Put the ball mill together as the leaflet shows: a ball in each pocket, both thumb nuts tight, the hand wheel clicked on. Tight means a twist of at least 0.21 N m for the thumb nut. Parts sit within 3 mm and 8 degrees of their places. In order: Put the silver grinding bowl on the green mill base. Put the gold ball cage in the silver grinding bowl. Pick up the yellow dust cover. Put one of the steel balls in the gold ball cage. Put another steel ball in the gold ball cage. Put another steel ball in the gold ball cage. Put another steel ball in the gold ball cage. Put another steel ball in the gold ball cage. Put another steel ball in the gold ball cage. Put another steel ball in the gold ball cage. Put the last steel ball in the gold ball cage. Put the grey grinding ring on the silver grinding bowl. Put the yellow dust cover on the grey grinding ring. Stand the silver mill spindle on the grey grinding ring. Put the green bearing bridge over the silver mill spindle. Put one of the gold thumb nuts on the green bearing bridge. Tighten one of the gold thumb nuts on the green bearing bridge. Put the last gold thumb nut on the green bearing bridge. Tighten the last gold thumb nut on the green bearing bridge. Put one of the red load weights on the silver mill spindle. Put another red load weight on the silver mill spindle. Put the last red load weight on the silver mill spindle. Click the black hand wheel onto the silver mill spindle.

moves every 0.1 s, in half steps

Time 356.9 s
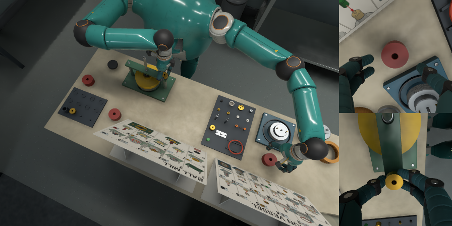C570 R494692371499600502545499589018t500478645i512511646m488514647e422643384 L615712277500600500450500586073t500545645i512455646m488455646e611653352

hold
R503498497498506499500
R503498497498506499500
hold
R503498497500504500500
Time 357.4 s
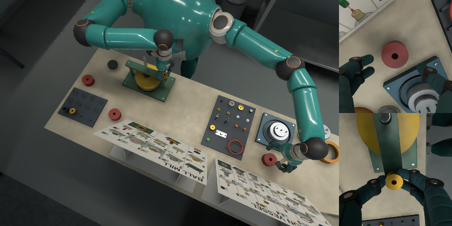C570 R494692371499600501548499588018t500478645i512511646m488514647e422643384 L615712277500600500450500586073t500545645i512455646m488455646e611653352

hold
R503498497500504500500
hold
hold
R500500500500500500500
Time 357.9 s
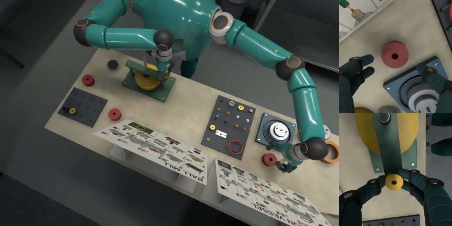C570 R494692371499600502549499587018t500478645i512511646m488514647e422643384 L615712277500600500450500586073t500545645i512455646m488455646e611653352

hold
hold
hold
R500500500500500500500
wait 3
Rt500517493i500489495m500484493
Rt500505499i500497499m500495499
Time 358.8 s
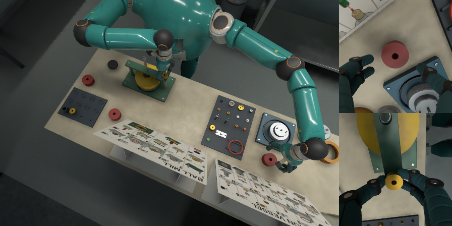C570 R494692371499600502547499588018t500478645i512511646m488514647e422643384 L615712277500600500450500586073t500545645i512455646m488455646e611653352

Rt500499500i500501500m500501500
Rt500498500i500502500m500502500
Rt500497500i500504500m500503500
Rt500496500i500505500m500505500
Rt500490500i500518499m500515499
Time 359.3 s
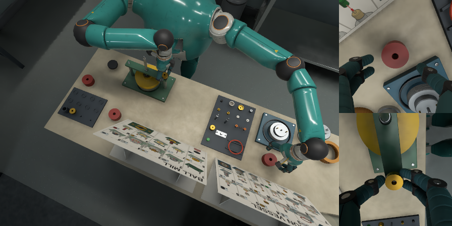C570 R494692371499600502548499588028t500473645i512516647m488519647e422643384 L615712277500600500450500586073t500545645i512455646m488455646e611653352

Rt500493500m500513499
Rt500498500i500511500m500508500
Rt500502500i500503500m500502500
hold
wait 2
R503492499500504500500
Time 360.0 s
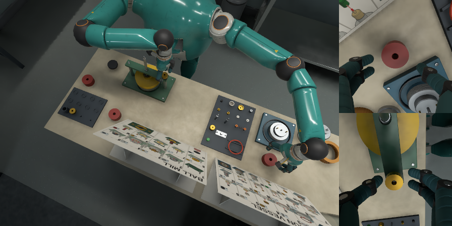C570 R494692371499600502548499588043t500469645i512529646m488529647e422643384 L615712277500600500450500586073t500545645i512455646m488455646e611653352

R503482499498506499500
R503468499498506499500
R499456497498504499500
R492446490498506499500
R487442476498508499500
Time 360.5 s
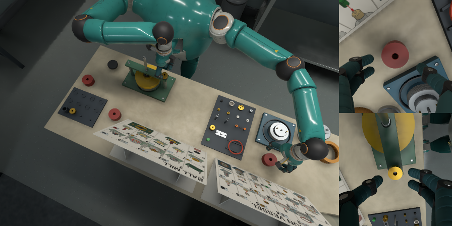C570 R493683370500600500553500585043t500469645i512529646m488529647e422638386 L615712277500600500450500586073t500545645i512455646m488455646e611653352

R474454451499510497500e493468515
R463470428500512500500e491470515
R455482417500512500500e494486508
R450488417500512500500
R440496426500512500500
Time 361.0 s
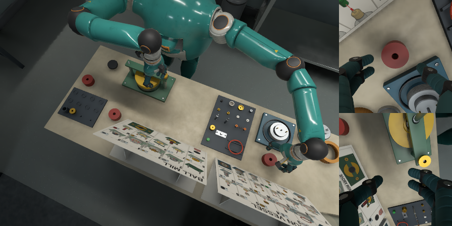C570 R485675354501600500560499580043t500469645i512529646m488529647e421633388 L615712277500600500450500586073t500545645i512455646m488455646e611653352

R429498438497512501500
R416508459497510501500
R406514479500508500500
R402518488500508500500
R403518490499508502500
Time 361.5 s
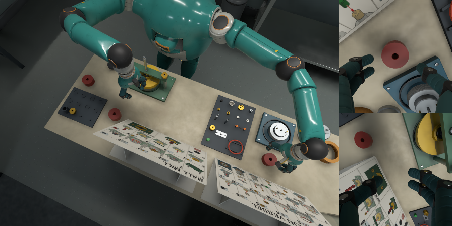C570 R463677342501600500568499574043t500469645i512529646m488529647e409637393 L615712277500600500450500586073t500545645i512455646m488455646e611653352

R403518490499506502500
R402516492500506500500
R400518493500506500500
R398518492500506500500
R401520494500506500500
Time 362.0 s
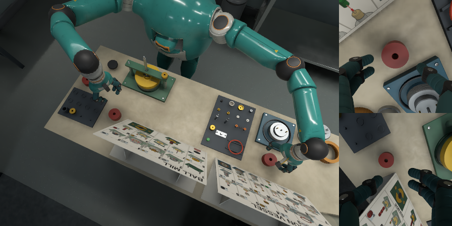C570 R434682340501600500572499569043t500469645i512529646m488529647e396641401 L615712277500600500450500586073t500545645i512455646m488455646e611653352

R401522494499508502500
R404520493499508502500
R404520493500506500500
R405524496500506500500
R407530496
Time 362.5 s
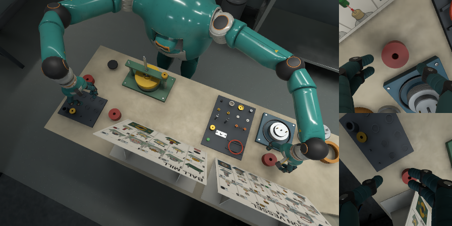C570 R408688338501600500577499564043t500469645i512529646m488529647e388645408 L615712277500600500450500586073t500545645i512455646m488455646e611653352

R415534498499504502500
R425538500499504502500
R432540504499504502500
R437542504
R446546502500502500500
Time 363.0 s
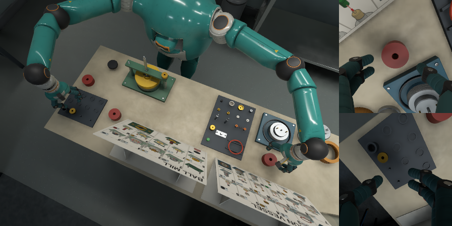C570 R387698339501600500578500562043t500469645i512529646m488529647e384651412 L615712277500600500450500586073t500545645i512455646m488455646e611653352

R453550500
R467552500
R479550501
R491546500500502500500
R497542501
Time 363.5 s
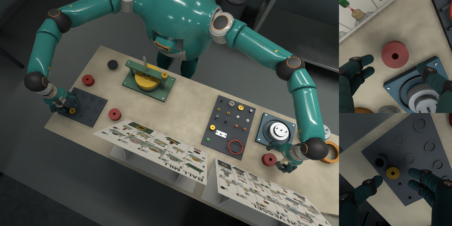C570 R379710339501600500579499561043t500469645i512529646m488529647e383657413 L615712277500600500450500586073t500545645i512455646m488455646e611653352

R501538498
R503534499
R501528498
R500522500
R499516502
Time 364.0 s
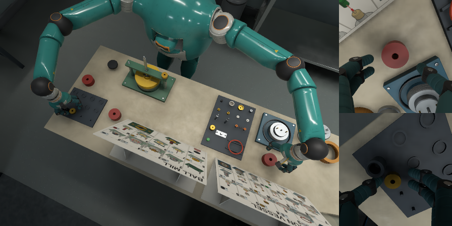C570 R379720339501600500579499561043t500469645i512529646m488529647e382661413 L615712277500600500450500586073t500545645i512455646m488455646e611653352

R499510502
R500506500
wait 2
Ri500500501
hold
R499500497
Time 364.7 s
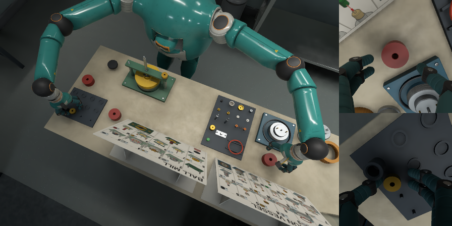C570 R379721339501600500579499561043t500469645i512529646m488529647e382661413 L615712277500600500450500586073t500545645i512455646m488455646e611653352

R501502494
R501502489
R501502489
hold
hold
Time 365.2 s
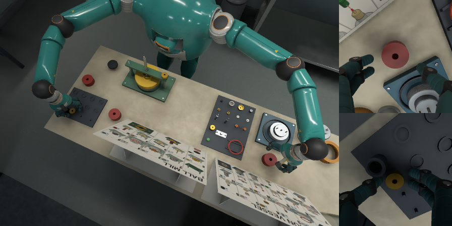C570 R379721337501600500579499561043t500469645i512529647m488529647e384662411 L615712277500600500450500586073t500545645i512455646m488455646e611653352

Rt500504500i500495500m500496500
Rt500505500i500494500m500495500
Rt500505500i500494500m500495500
Rt500505500i500494500m500495500
Rt500505500i500494500m500495500
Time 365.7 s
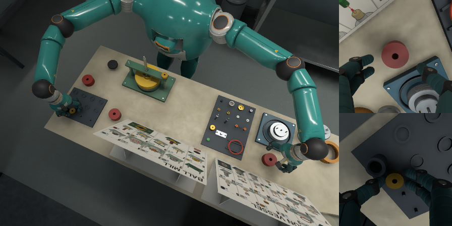C570 R379721337501600500579499561030t500476645i512522647m488523647e384662411 L615712277500600500450500586073t500545645i512455646m488455646e611653352

Rt500505500i500494500m500495500
Rt500505500i500494500m500495500
Rt500501500i500497500m500495500
Ri500499499m500495500
Rm500495500
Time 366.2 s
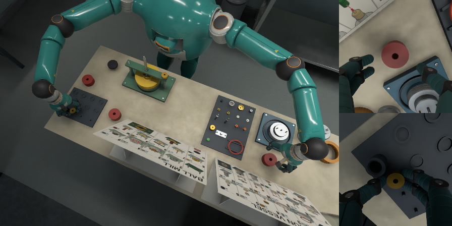C570 R380721337501600500579499561023t500478646i512519647m488517647e384662411 L615712277500600500450500586073t500545645i512455646m488455646e611653352

Rt500506498i500494498m500497499
Rt500516494i500487496m500491496
Rt500520493i500484495m500488495
hold
hold
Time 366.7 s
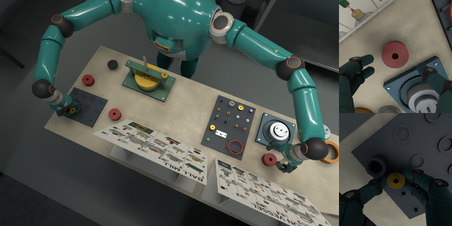C570 R379721337501600500579499561019t500480645i512518647m488516646e384662411 L615712277500600500450500586073t500545645i512455646m488455646e611653352

R500494500t500517493
R500486500i500484494
R500474500
R500468500
R502458501t500518493i500483494m500487495
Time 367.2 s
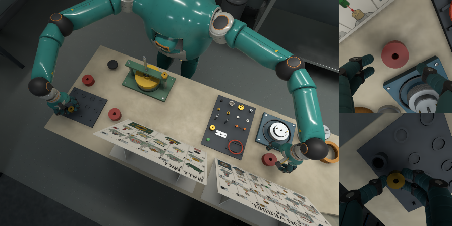C570 R379716337501600500579499561019t500480645i512518647m488516646e384660411 L615712277500600500450500586073t500545645i512455646m488455646e611653352

R505450504500498500500t500520491i500482493m500486494
R515440511t500523490i500480492m500484493
R526436519500496500500t500524489i500479491m500483493
R540434527500494500500
R548438534502492501500
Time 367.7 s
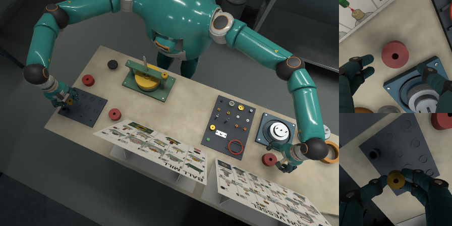C570 R385701341501600499577500563019t500481645i512518647m488515646e382652415 L615712277500600500450500586073t500545645i512455646m488455646e611653352

R556440537502492501500
R558444540500490500500
R562450547500490500500
R566458548500490500500
R569468550501488498500
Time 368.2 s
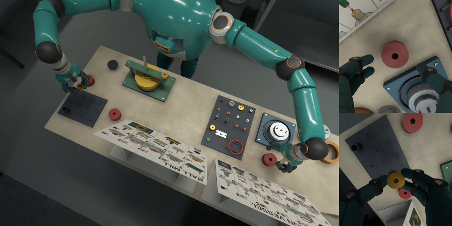C570 R403686354500600499571501571019t500481645i512518647m488515646e380646421 L615712277500600500450500586073t500545645i512455646m488455646e611653352

R572474553501488498500
R572478553503488499500
R570478553503488499500e501478512
R572480549501488498500e504478506
R572478549501490498500
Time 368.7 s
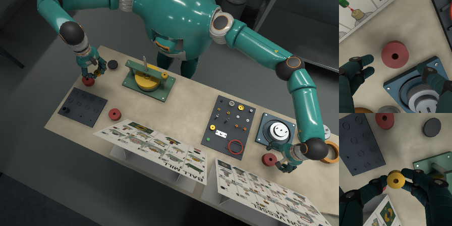C570 R423680368500600499562501578019t500481645i512518647m488515646e379641425 L615712277500600500450500586073t500545645i512455646m488455646e611653352

R566478548500490500500
R560480548500490500500
R556480546501490498500
R555484543503490499500
R549490536503492499500
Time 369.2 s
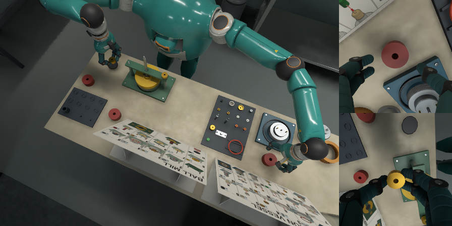C570 R438675380500600499555501583019t500481645i512518647m488515646e381637424 L615712277500600500450500586073t500545645i512455646m488455646e611653352

R542494533501494498500
R538498528501496498500
R534502527500496500500
R529508522
R525514518
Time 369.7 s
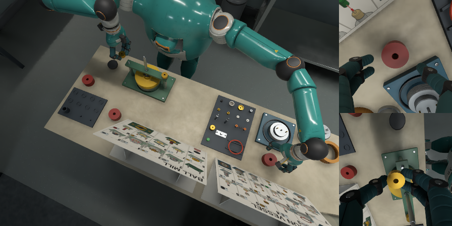C570 R447676386500600499552501585019t500481645i512518647m488515646e383635421 L615712277500600500450500586073t500545645i512455646m488455646e611653352

R517516515
R512516512
R509512509
R508508506
hold
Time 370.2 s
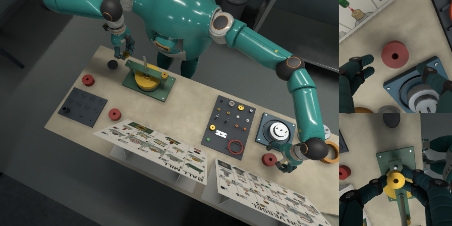C570 R450679389500600499552501585019t500481645i512518647m488515646e384635420 L615712277500600500450500586073t500545645i512455646m488455646e611653352

hold
hold
R500506500
R500512500
R500518500
R501524498
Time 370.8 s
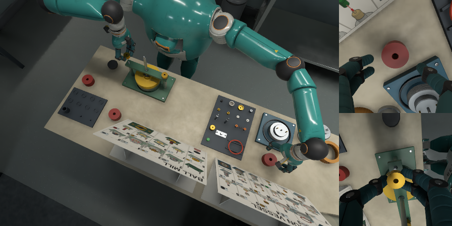C570 R451682389500600499552501585019t500481645i512518647m488515646e384636419 L615712277500600500450500586073t500545645i512455646m488455646e611653352

R501528498
R501526498
R500520500
R499514502
Re498498504
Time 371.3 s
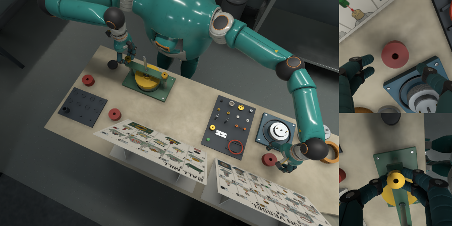C570 R451688389500600499552500585019t500481645i512518647m488515646e383639419 L615712277500600500450500586073t500545645i512455646m488455646e611653352

R500502500
hold
hold
hold
R500502500
R500504500
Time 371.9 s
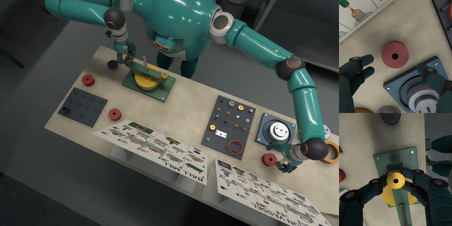C570 R451689389500600499552501585019t500481645i512518647m488515646e383639419 L615712277500600500450500586073t500545645i512455646m488455646e611652352

R500506500
R500506500
R500506500
R500506500
R501506498
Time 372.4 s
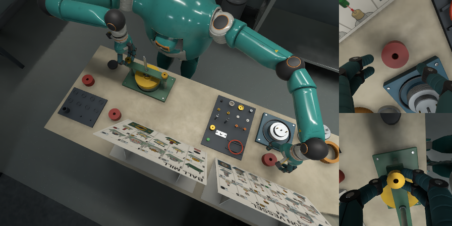C570 R451690389500600499552501585019t500481645i512518647m488515646e383640419 L615712277500600500450500586073t500545645i512455646m488455646e611652352

R501506498
R500504500
R500504500
R500504500
R500500500
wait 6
Rt500519492i500483494m500487495
Rt500515494i500486495m500490496
Rt500513495i500488496m500492497
Rt500511496i500490497m500493498
R500500500t500510497m500494498
Rt500509497i500491497m500495498
Rt500509497i500492497
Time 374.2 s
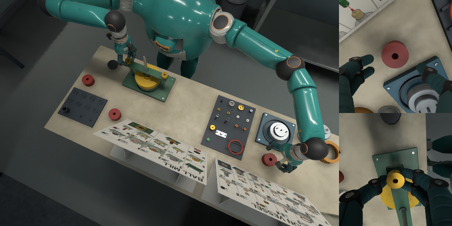C570 R451691389500600500552500585020t500479645i512518647m488515646e383640419 L615712277500600500450500586073t500545645i512455646m488455646e611652352

Rt500508497m500496498
Ri500492498m500496499
hold
Rt500507498i500493498
hold
hold
Rm500496499
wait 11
R500500500500502500500
R500500500500512500500
R500500500500524500500
R500500500500532500500
R500500500500532500500
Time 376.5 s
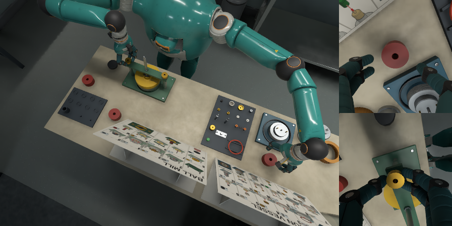C570 R451691389500600500565500576021t500479646i512518647m488516646e383640419 L615712277500600500450500586073t500545645i512455646m488455646e611652352

R500500500500532500500
R500500500500532500500
R500500500500530500500
R500500500500530500500
R500500500500530500500
